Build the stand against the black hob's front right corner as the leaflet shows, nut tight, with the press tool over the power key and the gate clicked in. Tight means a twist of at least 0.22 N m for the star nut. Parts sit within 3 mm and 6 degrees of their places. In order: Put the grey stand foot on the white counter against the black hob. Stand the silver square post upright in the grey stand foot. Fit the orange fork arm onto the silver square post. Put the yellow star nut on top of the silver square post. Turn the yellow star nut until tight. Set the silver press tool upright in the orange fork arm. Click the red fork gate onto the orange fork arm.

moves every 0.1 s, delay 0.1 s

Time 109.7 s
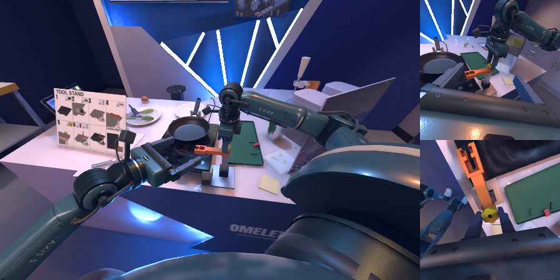C540 R521603357499600501538499593035e588562326 L488577328568519571572500431110e405589234 E466540

R502505499499559500500
R502505499499559500500
R502505499498559500500
R502505499498559500500e500502499
R501505499498559500500e500502499
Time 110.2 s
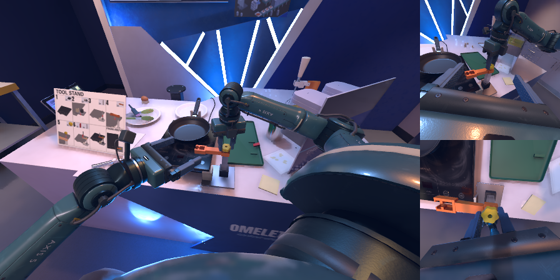C540 R521603358499600501600501509035e588564326 L488577328568519571572500431110e405589233 E466540

R501505499499559500500
R501505499499559500500
R501505499499559500500
R501505499499552500514
R501504500499512500508
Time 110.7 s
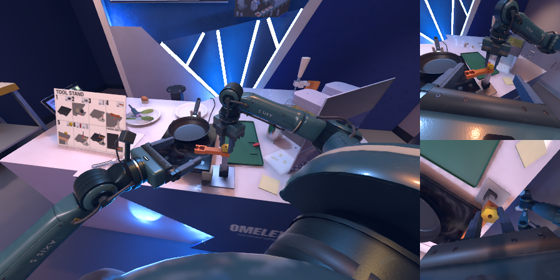C540 R521603357500600501554501416035e587566326 L488577328568519571572500431110e405589233 E466540

R501502500499470500500
R500497500500449500500
R499496499500444500500
R500498500500444500500
R500500501500444501500
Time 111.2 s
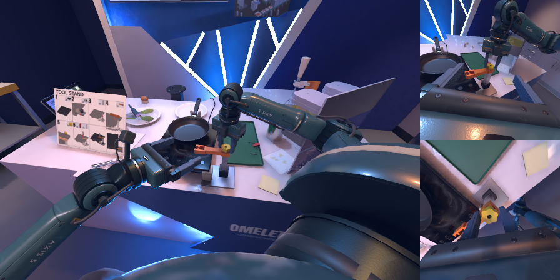C540 R521603357500600500584500445043e587565326 L488577328568519571572500431110e405589233 E466540

R500500500500444501500
R500500499500444500500
R500500500500444500500
R500500500500444501500
R500500500500445501500
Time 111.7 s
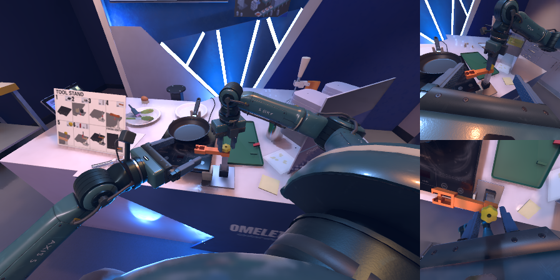C540 R521603357500600500590500543043e588562326 L488577328568519571572500431110e405589233 E466540

R500500500501448500500
R499500500500467500500
R500500500500488500500
R500500500500498500500
hold
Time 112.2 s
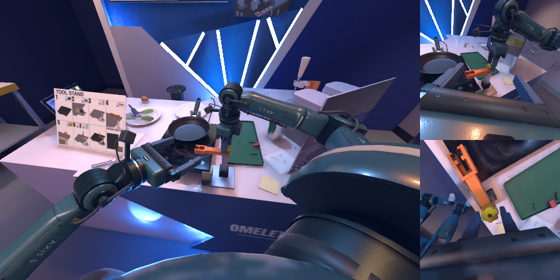C540 R521603357500600500541500591043e588561326 L488577328568519571572500431110e405589233 E466540

hold
hold
R499500499500500500479
hold
hold
hold
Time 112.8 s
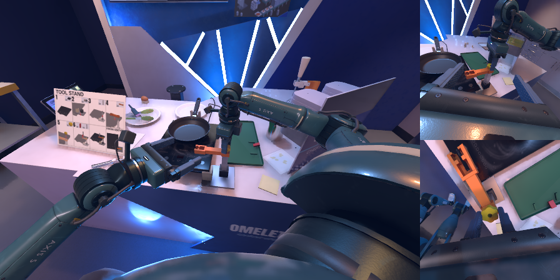C540 R521603357500600500541500591035e588561326 L488577328568519571572500431110e405589233 E466540

R500500500500501500500
R500502500500506500500
R500504500500512500500
R500505500500516500500
R500505500500517500500
R500505500500518500500
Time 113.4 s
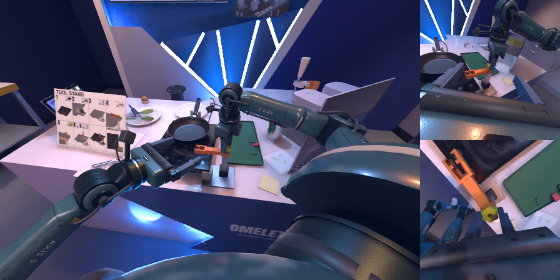C540 R521603357500600500554500584035e588562326 L488577328568519571572500431110e405589233 E466540

R500505500500518500500
R500505500500518500500
R500505500500518500500
R500505500500519500500
R500505500500518500500
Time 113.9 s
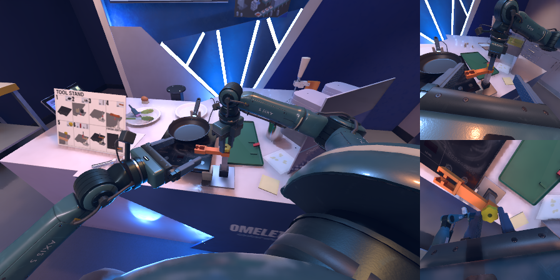C540 R521603357500600500578500562035e588562326 L488577328568519571572500431110e405589233 E466540

R500505500500518500500
R500505500500518500500
R500505500500514500500
R500500501500496500500
hold
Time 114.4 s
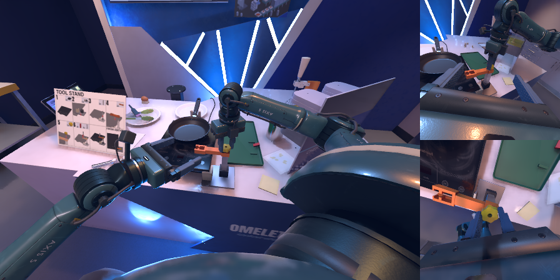C540 R521603357500600500593500537035e588563326 L488577328568519571572500431110e405589233 E466540

hold
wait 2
R500503500500500500500
R500505500500502500500
R500505500500505500500
R500505500500508500500
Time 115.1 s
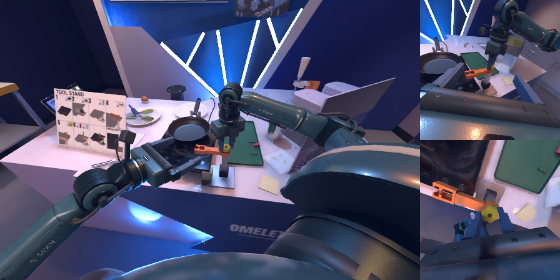C540 R521603357500600500590500543035e588563326 L488577328568519571572500431110e405589234 E466540

R500505500500510500500
R500505500500510500500
R500505500500507500500
hold
hold
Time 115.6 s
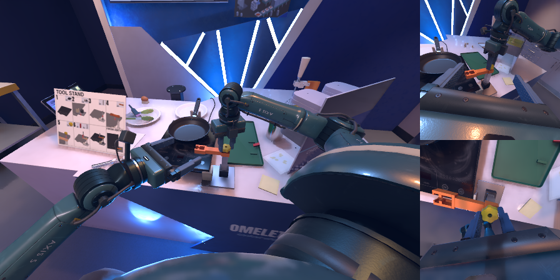C540 R521603357500600500595500531035e588563326 L488577328568519571572500431110e405589233 E466540

R500503500500501500514
R500501500500500500513
R500500501
hold
R500499500
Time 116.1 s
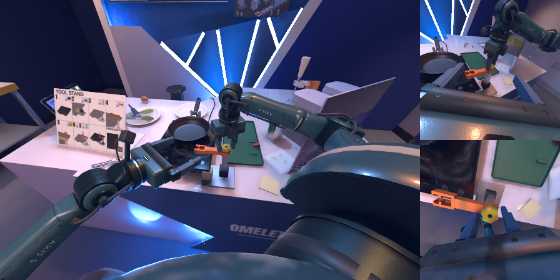C540 R521603357500600500595500531048e588563326 L488577328568520571572500431110e405589233 E466540

hold
hold
R500501500
R500501499500500500474
hold
hold
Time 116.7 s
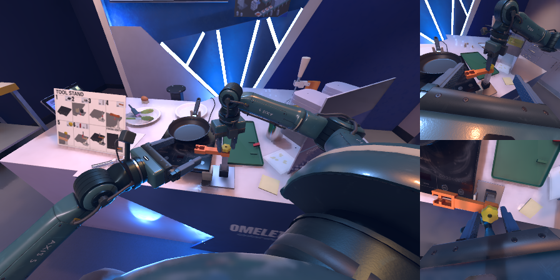C540 R521603357500600501595500530041e588563326 L488577328568519571572500431110e405589233 E466540

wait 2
R500499501
R499498501
hold
R498498501500501500500
R497498502
R497498503
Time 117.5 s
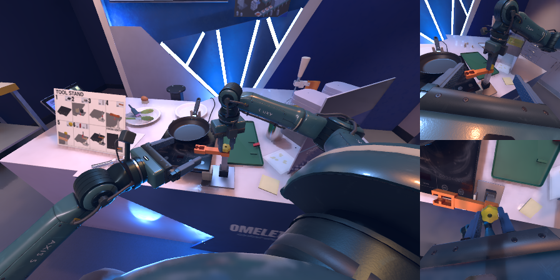C540 R520603357500600500595500530035e587563326 L488577328568519571572500431110e405589233 E466540

R497498503
R497498503
R498499502
R498501502
R498502501
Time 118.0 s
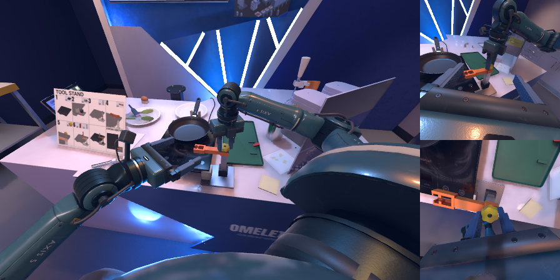C540 R520603358500600500595500530035e586563327 L488577328568519571572500431110e405589233 E466540

R499504501
hold
R499504500
R499503500
R500502499500500500514
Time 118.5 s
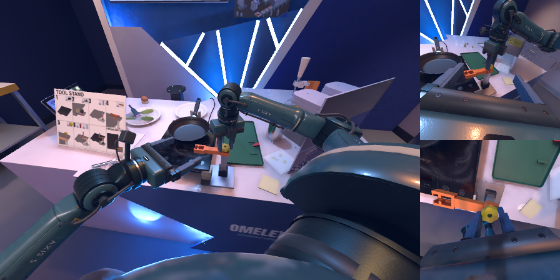C540 R520603358500600500595500530035e587563326 L488577328568519571572500431110e405589233 E466540

R500502499500500500513
R500501500
hold
hold
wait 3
R500491500
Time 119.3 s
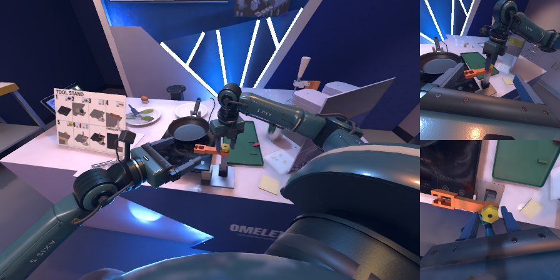C540 R520604357500600500595500530048e587563326 L488577328568519571572500431110e405589233 E466540

R501482498
R503476489
R507476479e512483498
R511485467e521481492
R514494458e525484487
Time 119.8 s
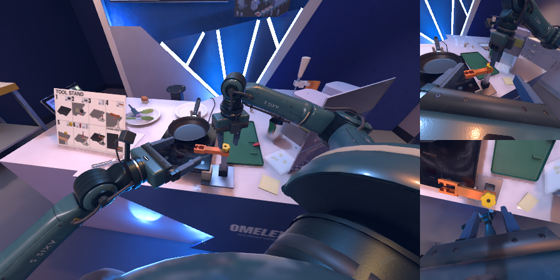C540 R522594351500600501596500530048e589559326 L488577328568519571572500431110e405589233 E466540

R514499454
R513501457
R510500467
R507500478
R504501489
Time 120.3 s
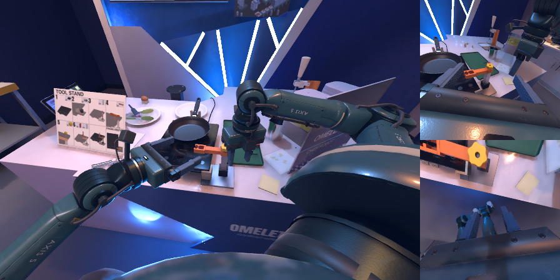C540 R528593330499600501596500530048e601552319 L488577328568519571572500431110e405589233 E466540

R501501496
hold
R500500500
B500500499
B504503493
B511508482
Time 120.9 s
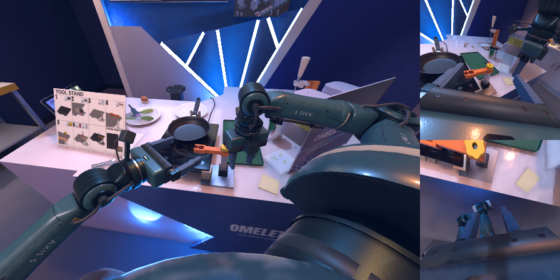C540 R529593328499600500596501530048e602550318 L488577328568519571572500431110e405589233 E466540

B519513468
R499500501500500499500 B526518454
B533522444
B539525435
B542527429
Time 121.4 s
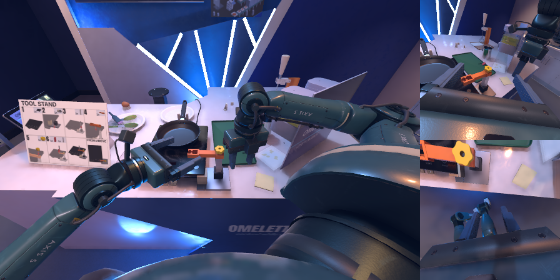C540 R529593329500600500596500530048e602551320 L488577328568519571572500431110e407589230 E466540

B543528425
B545529423
B544528425
B541527430
B537524436
